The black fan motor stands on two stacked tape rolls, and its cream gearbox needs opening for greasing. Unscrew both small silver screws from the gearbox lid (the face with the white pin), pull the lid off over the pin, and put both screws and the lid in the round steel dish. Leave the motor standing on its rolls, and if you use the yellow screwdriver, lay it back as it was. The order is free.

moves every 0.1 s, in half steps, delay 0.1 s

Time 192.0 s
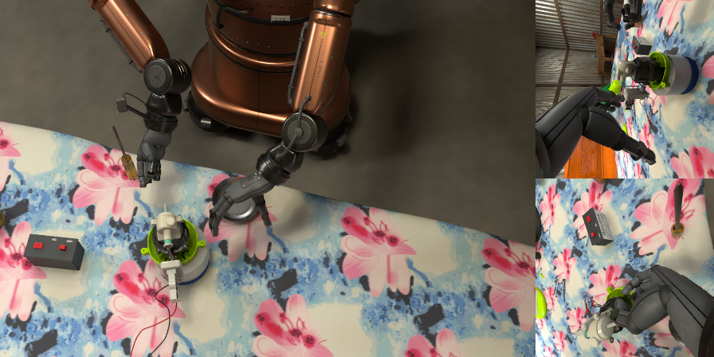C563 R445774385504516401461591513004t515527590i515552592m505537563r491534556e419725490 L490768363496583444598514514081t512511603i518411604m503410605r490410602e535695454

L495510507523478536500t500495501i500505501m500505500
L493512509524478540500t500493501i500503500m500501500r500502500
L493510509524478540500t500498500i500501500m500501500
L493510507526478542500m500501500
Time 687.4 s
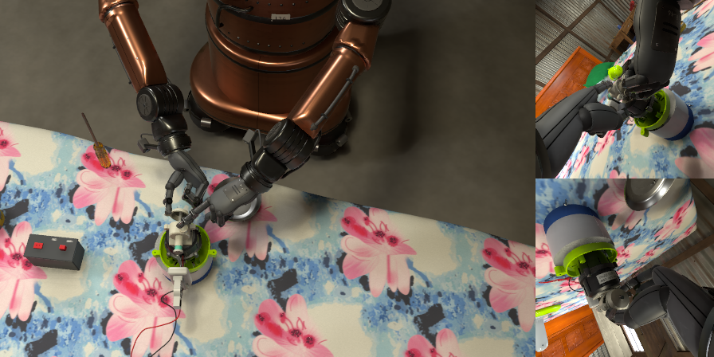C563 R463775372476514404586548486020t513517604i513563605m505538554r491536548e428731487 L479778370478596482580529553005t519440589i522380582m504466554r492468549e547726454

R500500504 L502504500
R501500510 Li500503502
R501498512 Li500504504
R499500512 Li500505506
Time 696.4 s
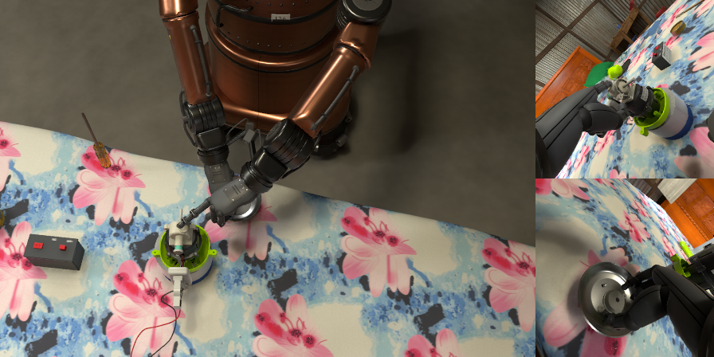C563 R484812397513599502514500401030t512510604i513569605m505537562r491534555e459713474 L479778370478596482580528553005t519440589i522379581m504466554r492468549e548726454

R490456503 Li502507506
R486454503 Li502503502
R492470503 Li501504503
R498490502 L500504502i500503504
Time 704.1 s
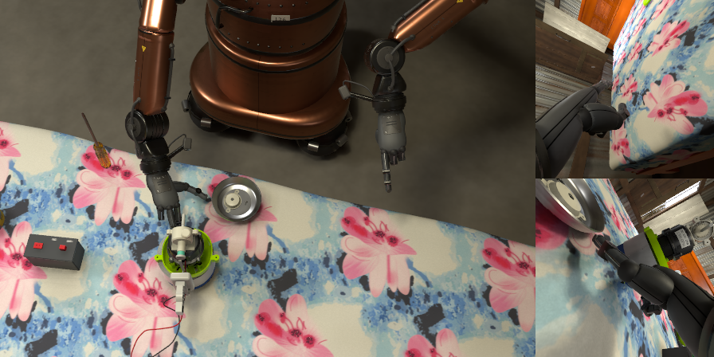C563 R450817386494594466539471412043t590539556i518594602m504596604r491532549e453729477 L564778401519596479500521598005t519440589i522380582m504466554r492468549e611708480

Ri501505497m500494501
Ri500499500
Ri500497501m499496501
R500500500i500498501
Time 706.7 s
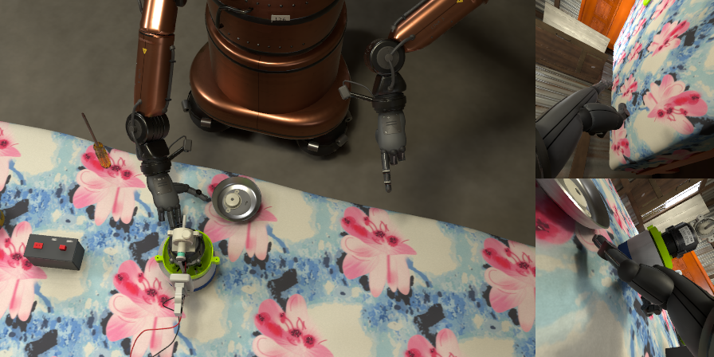C563 R450820387494594466539471413039t590539556i518592603m503590606r491532549e452732478 L564778401519596479500521598005t519440589i522380582m504466554r492468549e611708480

hold
R498500504
R497498508
R497498510
R497500512
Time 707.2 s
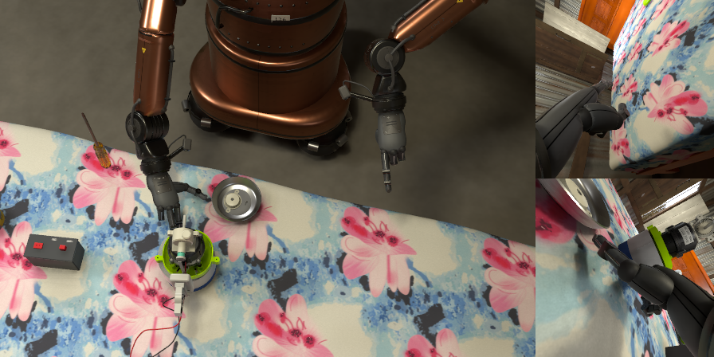C563 R450820388494594466539471413039t590539556i518591603m503590606r491532549e452730478 L564778401519596479500521598005t519440589i522380582m504466554r492468549e611708480

R495500514
R495498516m501500500
R496498518
R494500519
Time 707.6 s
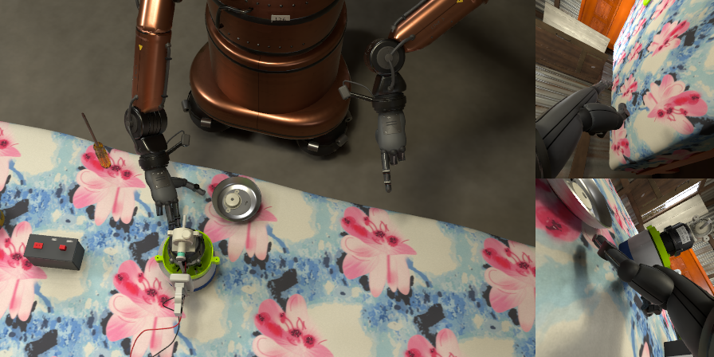C563 R449820391494594466539471413039t590539556i518591603m503590606r491532549e452727477 L564778401519596479500521598005t519440589i522380582m504466554r492468549e611708480

R494500519
R495500516
R497498510
hold
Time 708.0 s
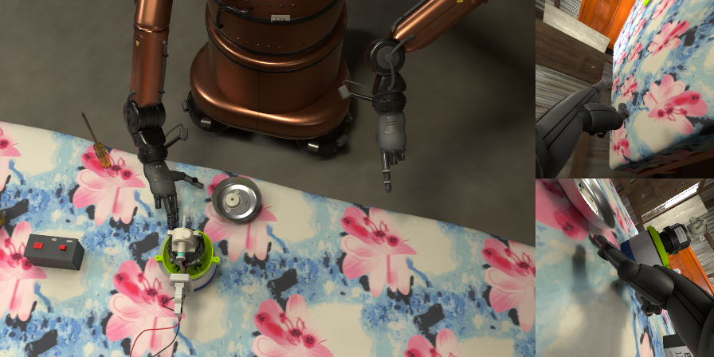C563 R447820394493594466539471413039t590539556i518591603m504590605r491532549e451723476 L564778401519596479500521598005t519440589i522380582m504466554r492468549e611708480

hold
hold
R499502506
R497502514
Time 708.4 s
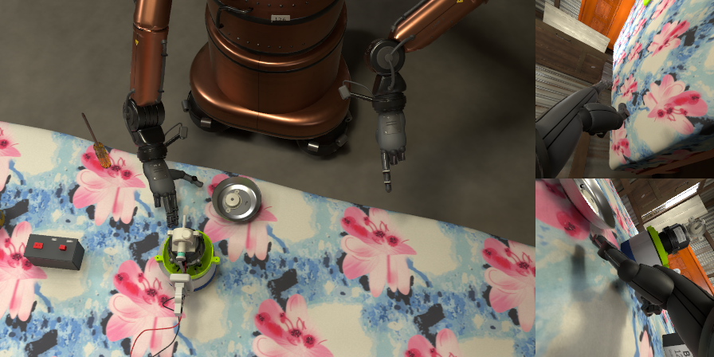C563 R447819395493594466539471413039t590539556i518591603m504590605r491532549e451723476 L564778401519596479500521598005t519440589i522380582m504466554r492468549e611708480

R494500519
R492500523m499498500
R490500527i501500500
R492500527m499497499
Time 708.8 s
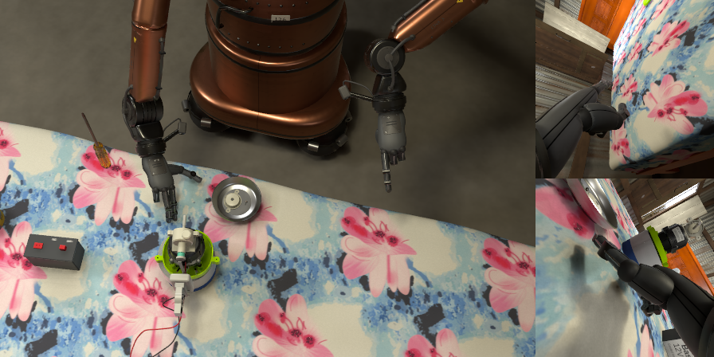C563 R446820399493594466539471413039t590539556i518592603m504591605r491532549e450720476 L564778401519596479500521598005t519440589i522380582m504466554r492468549e611708480

R492500527
R491502529
R491502529500498500500i499500500m501500501
R491500529m502502501
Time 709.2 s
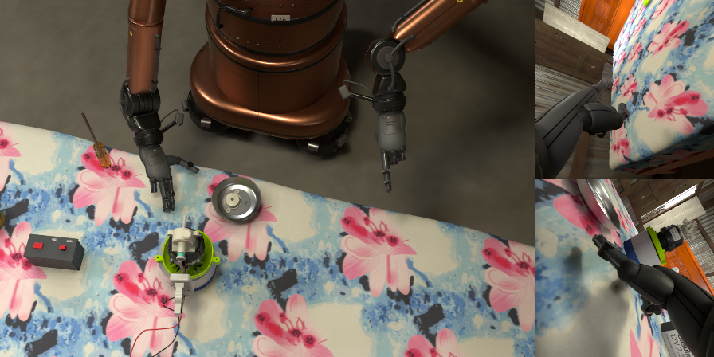C563 R444820405493594466539471413038t590539556i518591603m503588604r491532549e449717476 L564778401519596479500521598005t519440589i522380582m504466554r492468549e611708480

R490500527i498500499m503502502
R492500523m502501502
R494500521i500501500
R494500519i502503499m499497501
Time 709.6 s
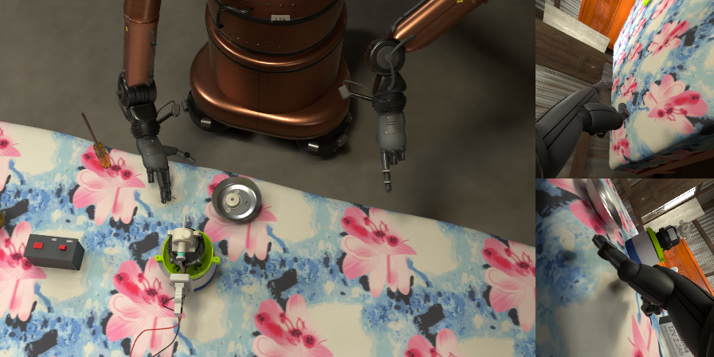C563 R442820410494594465539470413040t590539556i517591604m505592606r491532549e448715476 L564778401519596479500521598005t519440589i522380582m504466554r492468549e611708480

R495502514i503505498m497495499
R497500510i502501499m496496499
Ri500499500m496497498
Ri499498501m498497498
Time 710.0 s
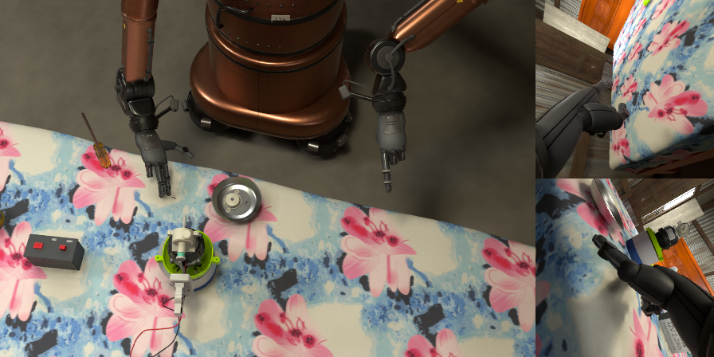C563 R441820414494594465539471413040t590539556i519594602m502590605r491532549e447714476 L564778401519596479500521598005t519440589i522380582m504466554r492468549e611708480

R502498496m501498499
R503496492i498500500m502500501
R503486490m503502501
R503474490i499500500
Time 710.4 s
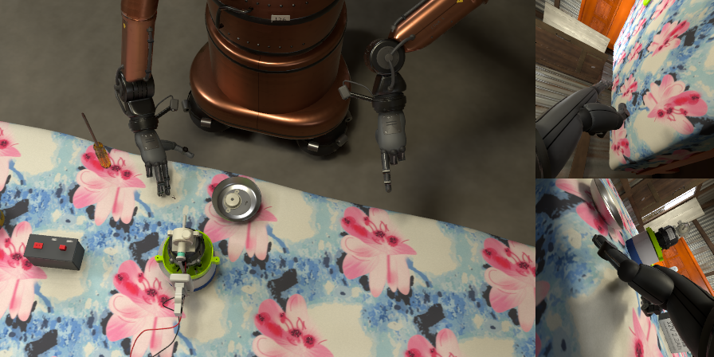C563 R441819413494594466539471413038t590539556i518592603m502588604r491532549e447714476 L564778401519596479500521598005t519440589i522380582m504466554r492468549e611708480

R503458492i501500500
R502450496
R502468498
hold
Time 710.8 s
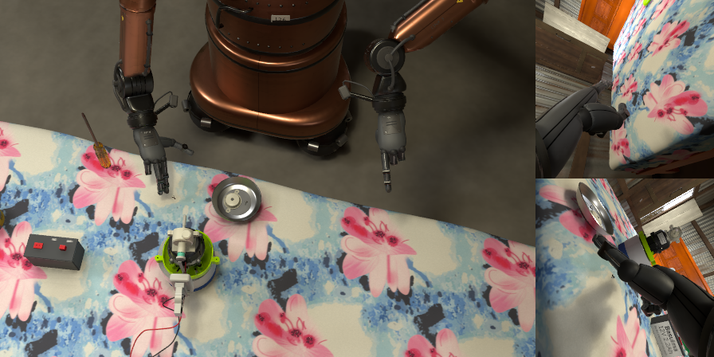C563 R442811411494594466539471413039t590539556i518591603m504589605r491532549e447706475 L564778401519596479500521598005t519440589i522380582m504466554r492468549e611708480

R500500500
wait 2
Rt498492508i499500500m500495501
Rt487476527i498499500m500473496r500500501
Rt465464540i496498501m501453478r500501503
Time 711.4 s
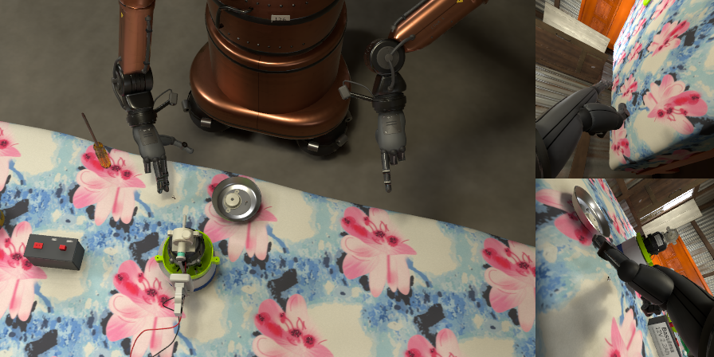C563 R442810411494594466539471413040t590538558i518591603m504589605r491532549e447705475 L564778401519596479500521598005t519440589i522380582m504466554r492468549e611708480

Rt439461538i496498500m501455463r500502505
Rt436472522i498499500m499474465r500502505
Rm500491477
Ri498503499
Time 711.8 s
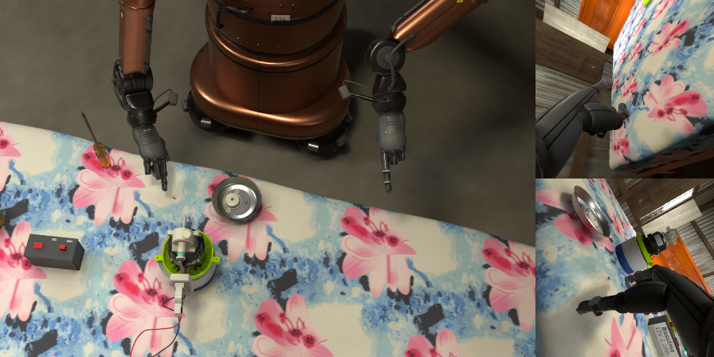C563 R442810411494594466539471413054t536495603i514586605m504538573r491533554e447705475 L564778401519596479500521598005t519440589i522380582m504466554r492468549e611708480

Rt491498499m501500496
hold
Rt497500500
hold
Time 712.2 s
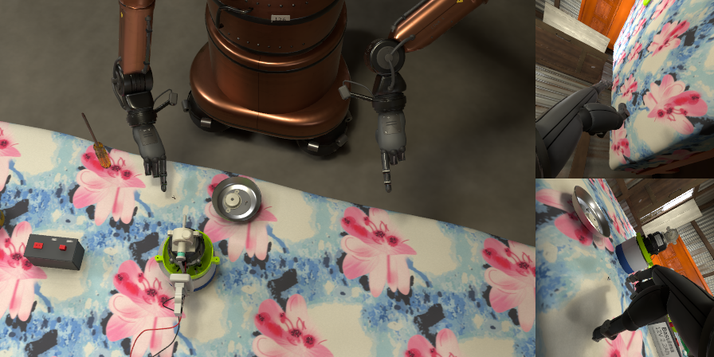C563 R442810411494594466539471413061t514490603i513589604m505537563r491534555e447705475 L564778401519596479500521598005t519440589i522380582m504466554r492468549e611708480

R500498500502504500500t499505501i500495501
R505494493506524495500t500511498i500489497e522486496
R513490487509544489500t500512495i500489496
R515488485511552487500t500513489i500486487
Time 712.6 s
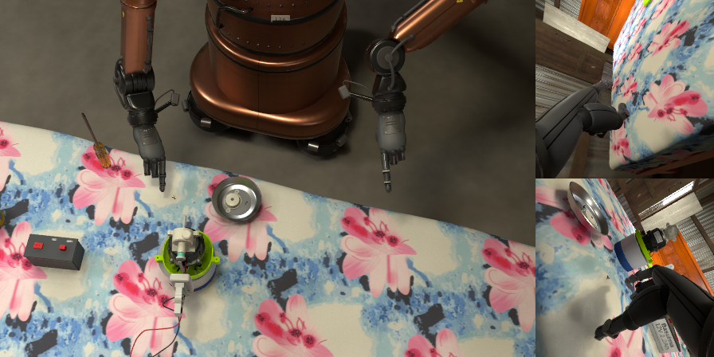C563 R442810411492594468532472409053t513494604i513583605m505537563r491534555e449704475 L564778401519596479500521598005t519440589i522380582m504466554r492468549e611708480

R513490485511554489500t500511488i500489489
R513492485511554489500t501512491i501490492
R513496483513554489500t501511496i501491498
R513502483513556489500t501510499i502488500
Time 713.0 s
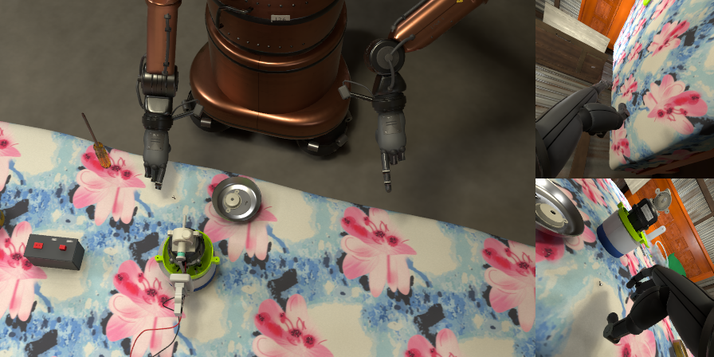C563 R445808408491597480491479403029t513510592i513567592m505537563r491534555e460700474 L564778401519596479500521598005t519440589i522380582m504466554r492468549e611708480

R512506481511556489500t500508499i500497499
R511510483511556489500t500509497i501492496m500500498r500500499
R512510481511554489500t500504500i500497500m500499500r500500501
R514508481509546489500t500501499i501492498m500500499r500500499e583596529
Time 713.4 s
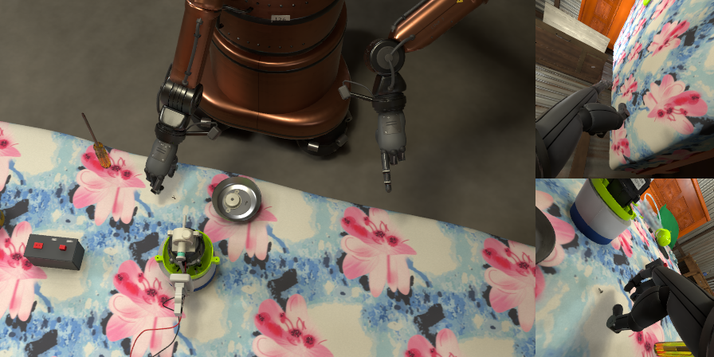C563 R447810404494600493449491414014t514521590i514558591m505537562r491534555e481707475 L564778401519596479500521598005t519440589i522380582m504466554r492468549e611708480

R515510483507538491500t501509497i503485494m500500498r500500498e532580523
R503516492506528495500t501500501i500500501m500500501r501500500
R504518498504516498500t501507498i500496499m500500499r501500500
R502512500t500496502i498509504m500500502r500500502
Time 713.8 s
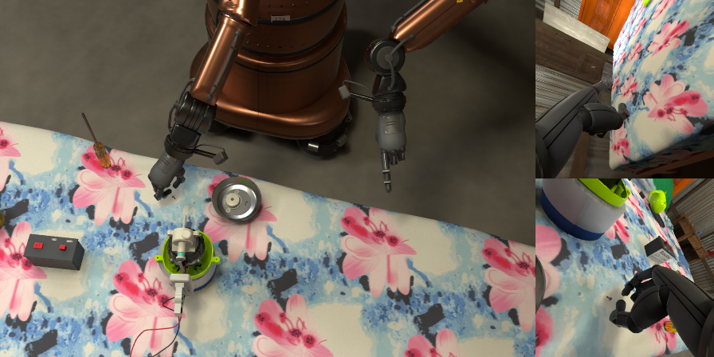C563 R450812401500600499426500432001t514528588i517546587m505537561r491534554e491725480 L564778401519596479500521598005t519440589i522380582m504466554r492468549e611708480

Rm500500501
R498500500
hold
hold
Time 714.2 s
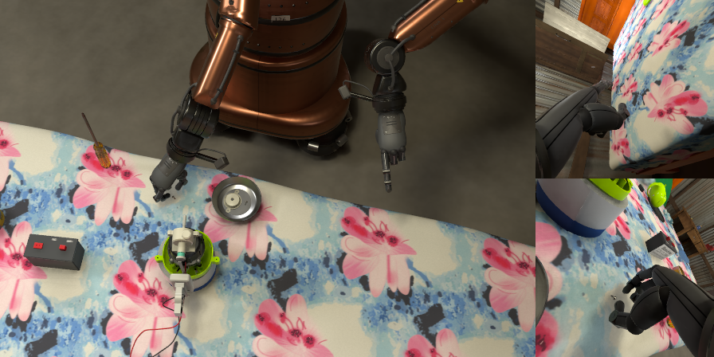C563 R450814401500600500424500434008t514525590i515554591m505537563r492534556e491728480 L564778401519596479500521598005t519440589i522380582m504466554r492468549e611708480

hold
R496504498
R492510497
R492514499
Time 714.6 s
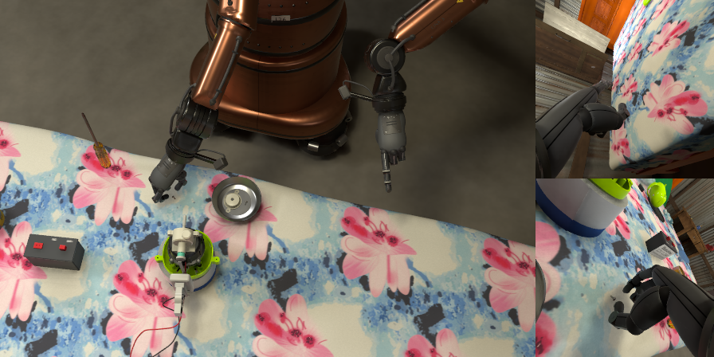C563 R449814400500600500424500435009t514524590i515555591m505537563r491534556e490728480 L564778401519596479500521598005t519440589i522380582m504466554r492468549e611708480

R498512500e490506499
R500508500e492504499
R500506500e496504500
Re498504500
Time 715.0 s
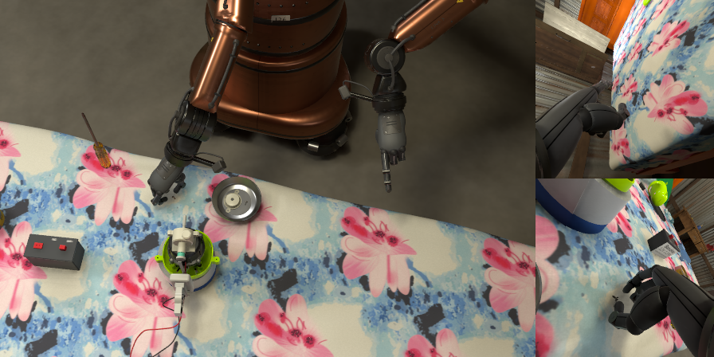C563 R449817400500600500425500434009t514524590i515555591m505537563r491534556e487730480 L564778401519596479500521598005t519440589i522380582m504466554r492468549e611708480

hold
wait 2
R500500500
R500502500
R500506500
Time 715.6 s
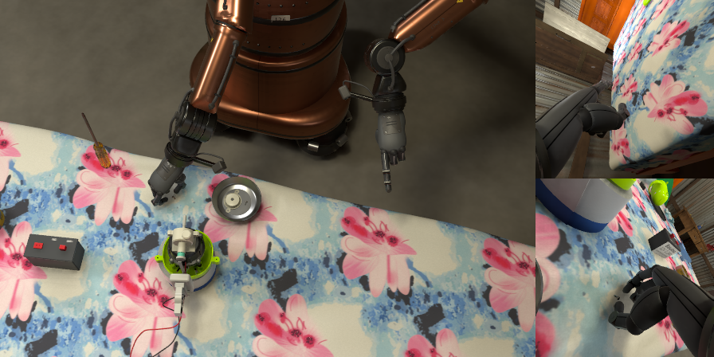C563 R449817400500600500425500434009t514524590i515555591m505537563r491534556e487730480 L564778401519596479500521598005t519440589i522380582m504466554r492468549e611708480

R498506500
R498506502
R500498500
Ri499500501
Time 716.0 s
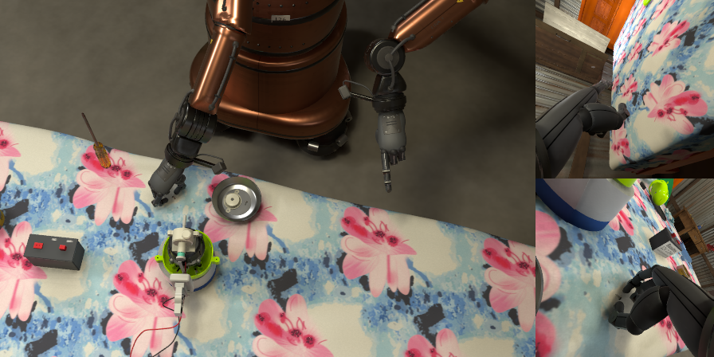C563 R449818400500600500425500434009t514524590i515555591m505537563r491534556e486732480 L564778401519596479500521598005t519440589i522380582m504466554r492468549e611708480

hold
R500500502
hold
hold
Rt500505500i500495500
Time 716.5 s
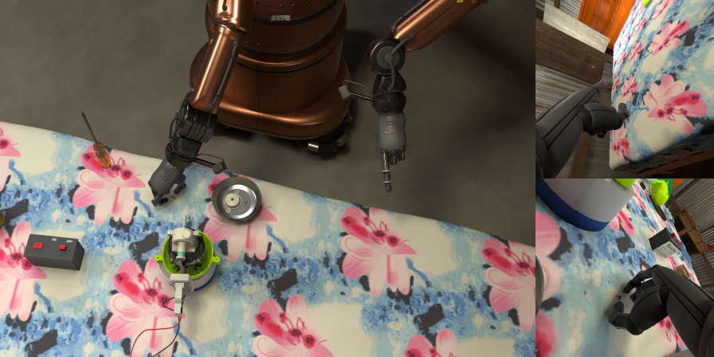C563 R449818400500600500425500434009t514524590i515555591m505537563r491534556e487731480 L564778401519596479500521598005t519440589i522380582m504466554r492468549e611708480

hold
hold
Ri500495500
hold
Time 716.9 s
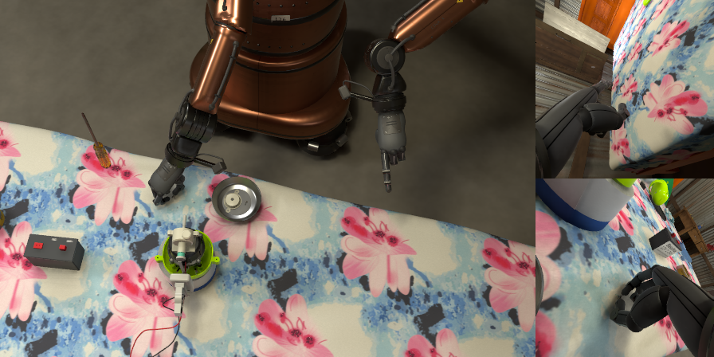C563 R449818400500600500425500434002t514528590i515550591m505537563r491534556e487731480 L564778401519596479500521598005t519440589i522380582m504466554r492468549e611708480

Rt500501500i500495500
Rt500496500i500495500
hold
Rt500501499i500499499
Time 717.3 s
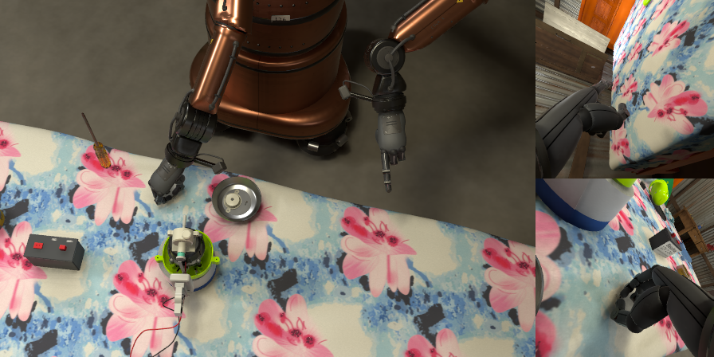C563 R449818400500600500425500434000t514528590i516545591m506537563r491534556e487731480 L564778401519596479500521598005t519440589i522380582m504466554r492468549e611708480

Rt501506498i501498498m500500498r500500498
Rm500500497
R498500500r500500497
Rt500502500i500499500m500500497
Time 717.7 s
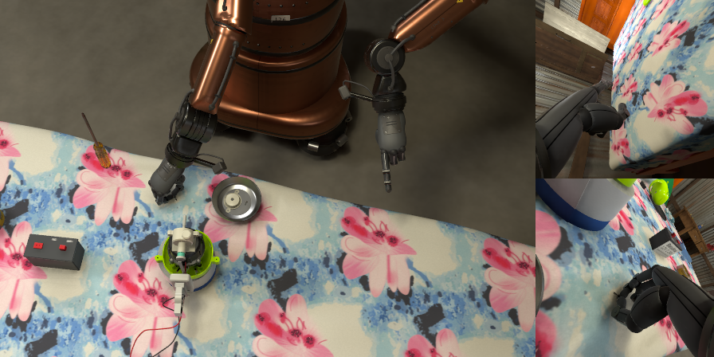C563 R449818400500600500425500434000t515531589i517543590m506537560r491534554e487731480 L564778401519596479500521598005t519440589i522380582m504466554r492468549e611708480

R500502500t499499502i499501502m499500500r500500499
Rt499503502i499499502m500500503r500500503
R500504500t500504501r500500503
R500504502i500500501
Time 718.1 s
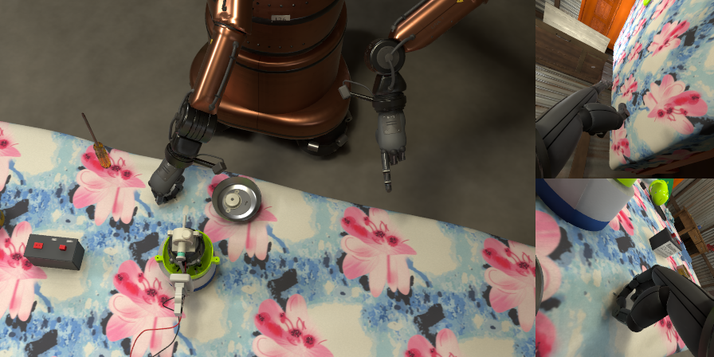C563 R449818400500600500425500434000t514532590i516542591m505536561r491534554e486732480 L564778401519596479500521598005t519440589i522380582m504466554r492468549e611708480

R500504502t500501500i500499500
Rt501503498i501497498m500500499r500500499
R500502502t501504498i501496498m500500497r500500497
hold
Rm500500497
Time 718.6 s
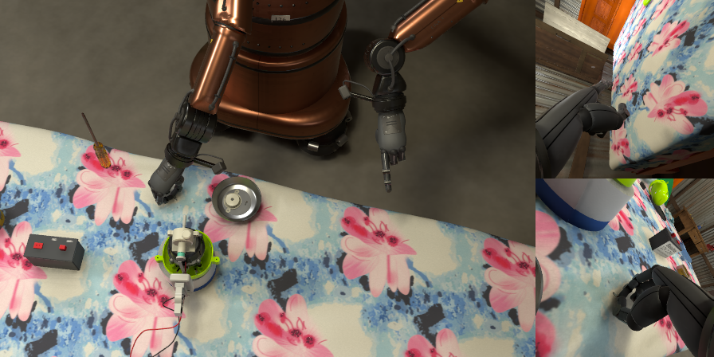C563 R449818400500600500425500434000t514533590i517542591m506537561r491534554e487731480 L564778401519596479500521598005t519440589i522380582m504466554r492468549e611708480

Rm500500497r500500498
R500502500r500500498
Rm500500497r500500498
Rr500500498
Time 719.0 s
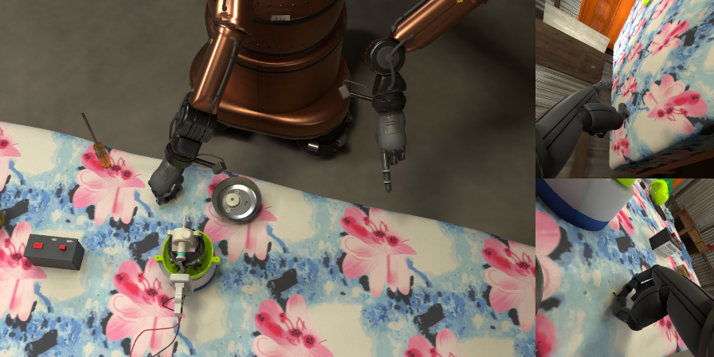C563 R449818400500600500425500434000t514534590i517542591m506537557r491534552e486731480 L564778401519596479500521598005t519440589i522380582m504466554r492468549e611708480

Rm500500498r500501498
Rm500501498
Rr500501499
Rr500501499
hold
R500498500t501503498
R500496500t500499499i499501499m500499503r500499502
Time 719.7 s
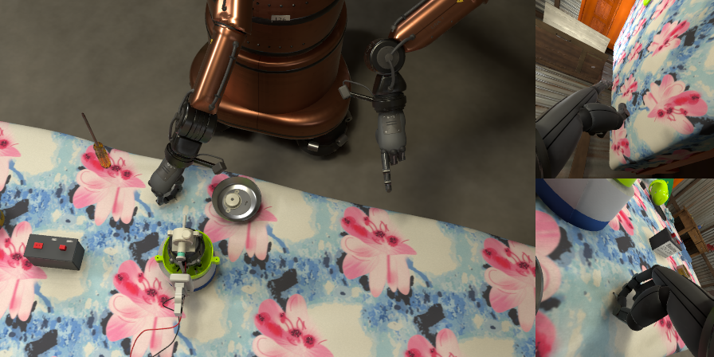C563 R449818400500600500425500434000t514534590i517542591m506538554r491536548e486731480 L564778401519596479500521598005t519440589i522380582m504466554r492468549e611708480

R500494500t500494500i499508500m500499506r500498505
R500492500t500491501i498512500m500499507r500498506
R500492500t500493501r500500505e500488496
R502496498i499506501m500500503r500500503e498494498
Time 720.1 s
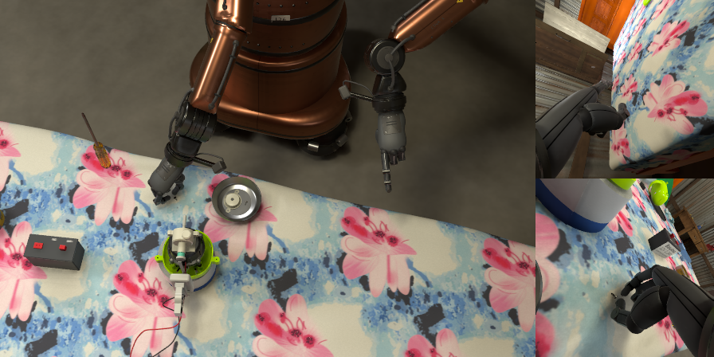C563 R449817400500600500425500434003t514527591i515550591m506536560r492533553e487730480 L564778401519596479500521598005t519440589i522380582m504466554r492468549e611708480

R504500496e496502500
R506500495
R504500498
hold
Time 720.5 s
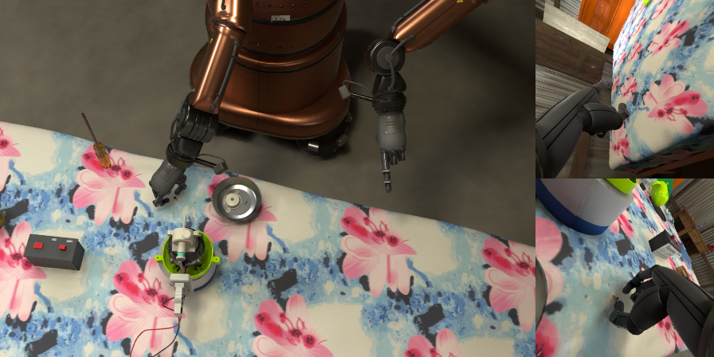C563 R450817399500600500425500434007t514525591i515554592m506536562r492534555e486730479 L564778401519596479500521598005t519440589i522380582m504466554r492468549e611708480

hold
R504500498
R506502495
hold
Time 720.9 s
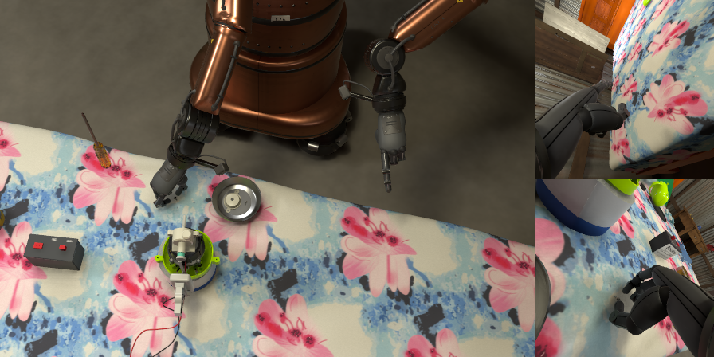C563 R450817399500600500425500434007t514525591i515554592m506536562r492534555e486731479 L564778401519596479500521598005t519440589i522380582m504466554r492468549e611708480

R500502500
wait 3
R500500500
hold
R500502500
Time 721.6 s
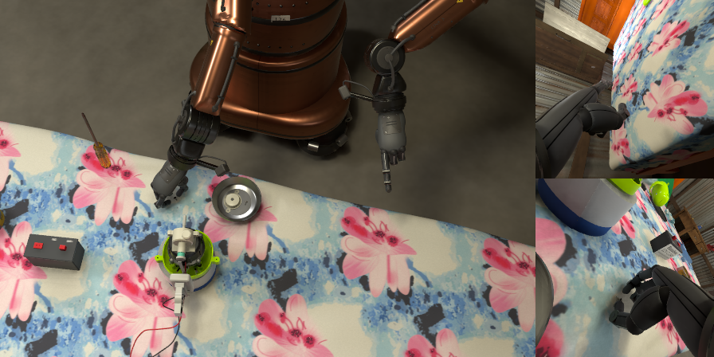C563 R450818399500600500425500434007t514525591i515554592m506536562r492534555e485732480 L564778401519596479500521598005t519440589i522380582m504466554r492468549e611708480

R500502500
R500502500
hold
hold
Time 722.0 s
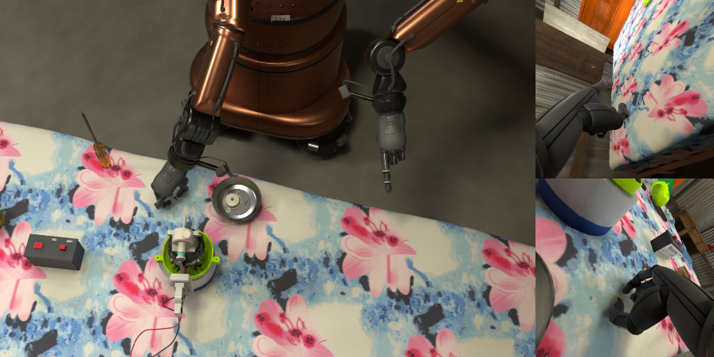C563 R450818398500600500425500434007t514525591i515554591m506536562r492534555e485732480 L564778401519596479500521598005t519440589i522380582m504466554r492468549e611708480

Rt500506500i500495501
hold
hold
R500502502i500495500
Ri500495500
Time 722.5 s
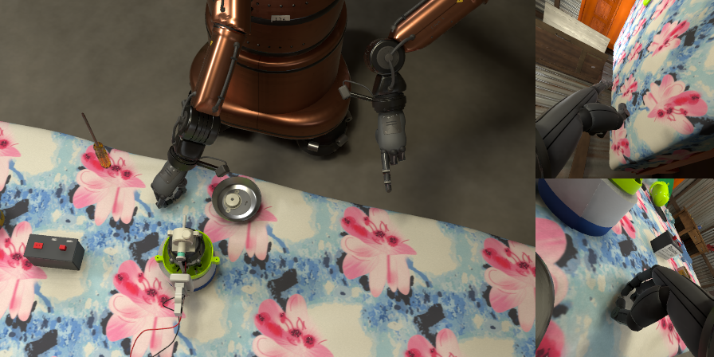C563 R450818398500600500425500434000t514530591i515549592m506536562r492534555e485732480 L564778401519596479500521598005t519440589i522380582m504466554r492468549e611708480

Rt500502500i500495500
Rt500499499i500499500
Rt500502498i500499499r500500499
Rt501503497i501497498m500500497r500500497
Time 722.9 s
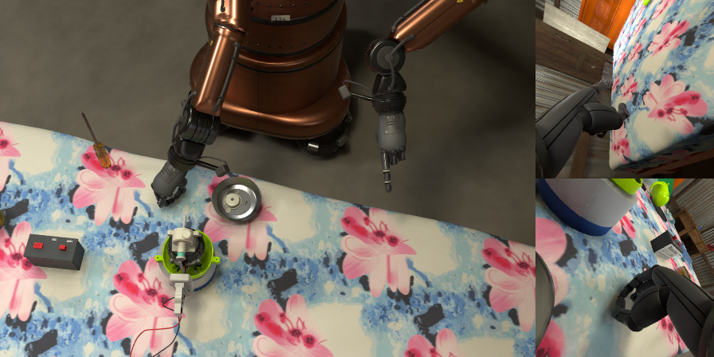C563 R450818398500600500425500434000t514531591i516546592m506536562r492534555e485732480 L564778401519596479500521598005t519440589i522380582m504466554r492468549e611708480

hold
Rt501503499
R500502500m500500497r500500498
Rr500500498
